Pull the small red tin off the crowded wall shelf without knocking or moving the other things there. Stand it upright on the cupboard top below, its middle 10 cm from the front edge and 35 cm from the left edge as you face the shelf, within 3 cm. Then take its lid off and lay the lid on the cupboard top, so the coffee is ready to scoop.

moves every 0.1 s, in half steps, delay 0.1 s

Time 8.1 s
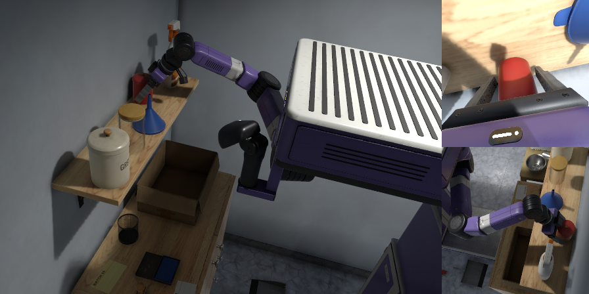C537 R451679559446583513477501403090e565655556

R496498499
hold
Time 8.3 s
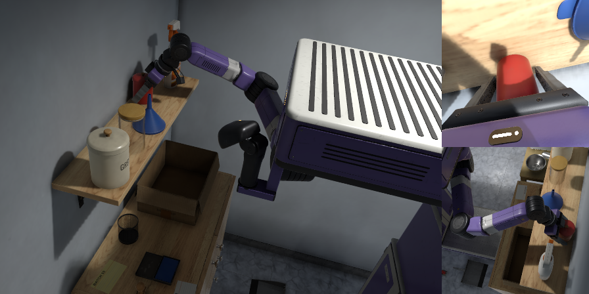C537 R449680559446583514477501403090e563656556

R501496498502500501460
R503498499502500501460
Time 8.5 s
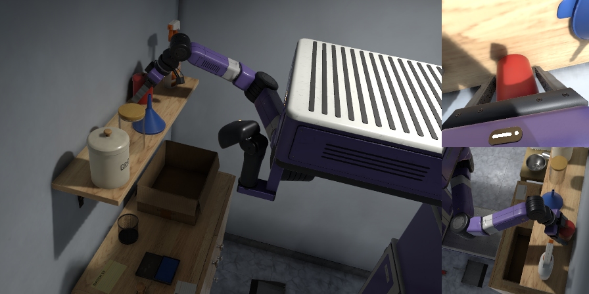C537 R449680559446583514477501403090e563656556

R503498499500500500460
R501496498500500500460e504494499
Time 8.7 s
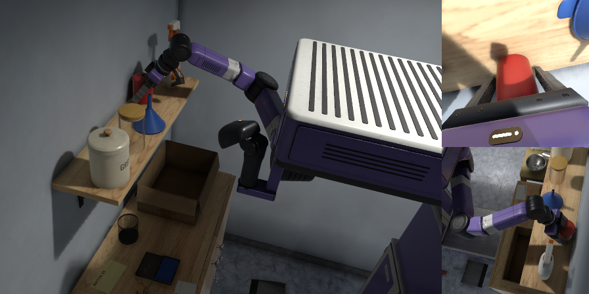C537 R449680559446583514477502403080e563656556

R501496498500500500490
R501496498500500500490
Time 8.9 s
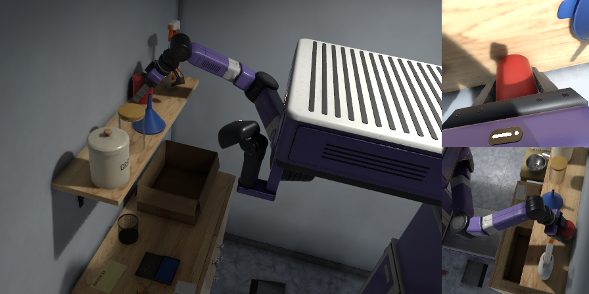C537 R449680559446583514477502403072e563655556

R501496498500500500490
hold
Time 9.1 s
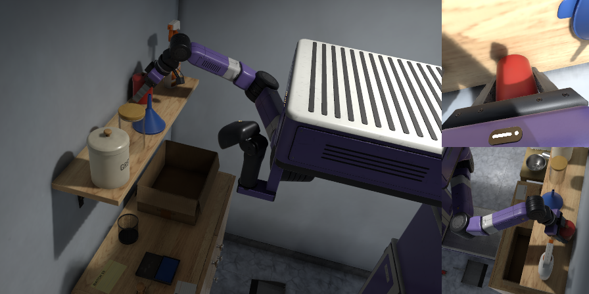C537 R448680559446583514477501403072e563655556

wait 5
R503496499
hold
R503496497
hold
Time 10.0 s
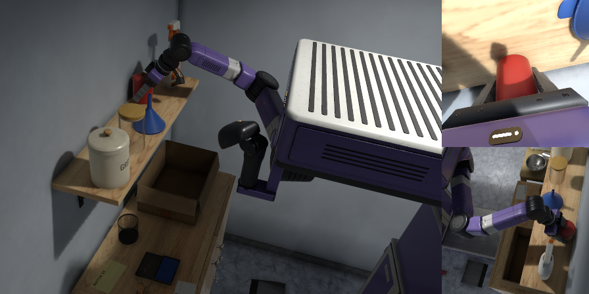C537 R449680559446583514477501403072e564655556

hold
R510482497
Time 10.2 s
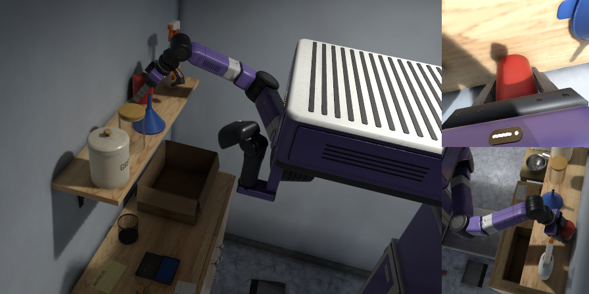C537 R449680559446583514477501403072e564655556

R521470494
R542476489
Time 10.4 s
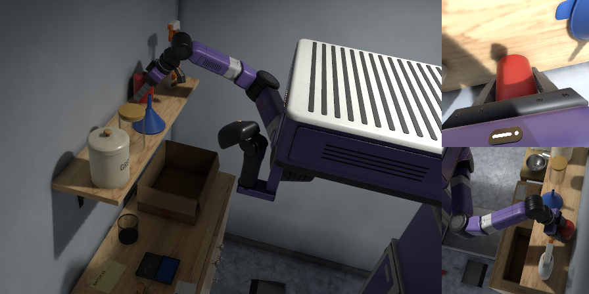C537 R450678559446583514477501403072e564654556

R563486483e556498509
R579488480
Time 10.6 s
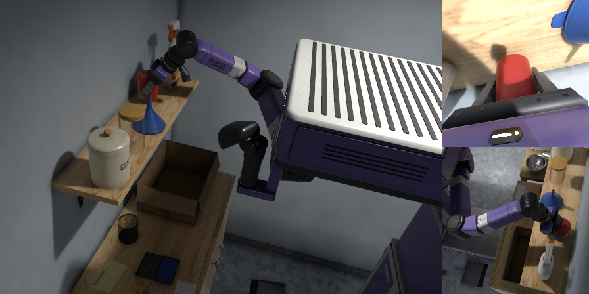C537 R457676558445583514477502403072e571653557

R584490478
R574494481e567506502
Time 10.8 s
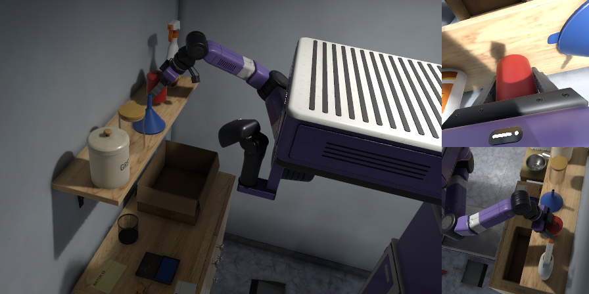C537 R464675556445582514477502403072e575654558

R561494483
R535492489
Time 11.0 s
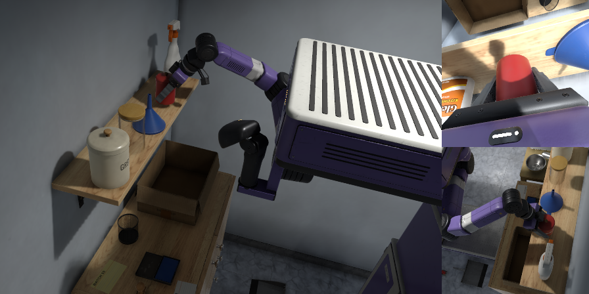C537 R472675554445582514477502403072e583655558

hold
hold
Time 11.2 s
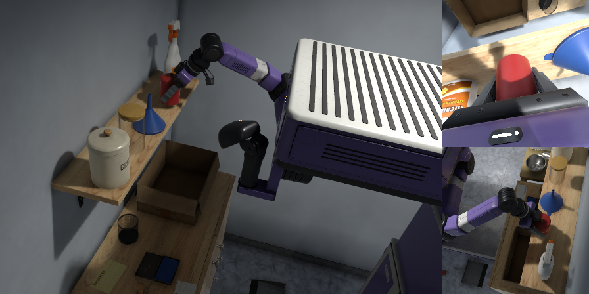C537 R475674553446583514477501403072e586655558

hold
R527496490
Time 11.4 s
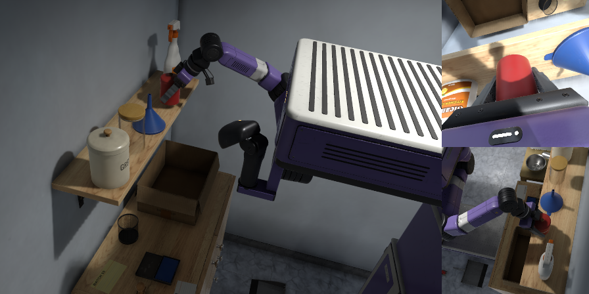C537 R475674553446583514477501403072e586655558

R557494481
R579494474499496502500e572512493
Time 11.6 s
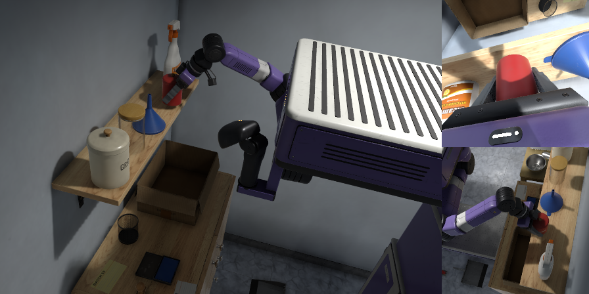C537 R479674552446583514477502403072e588655558

R588500466498492499500
R579506461498490499500
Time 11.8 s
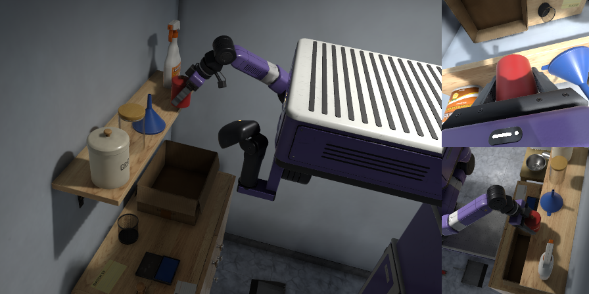C537 R488674549445582513479501402072e596656557

R563518458500486500500
R541542455501484498500e539540492
